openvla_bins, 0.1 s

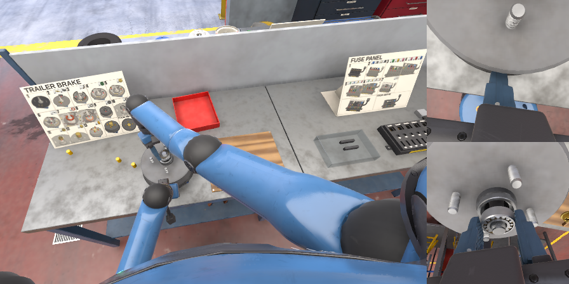R -198 44 805, 22 73 64, 77 -53 35, 43. L -175 189 796, -7 15 99, 99 -13 9, 0. Base. Camera 850, 0 -54 -84

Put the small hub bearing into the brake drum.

128 128 128 128 128 128 75 128 128 128 128 128 128 0 128 128 128
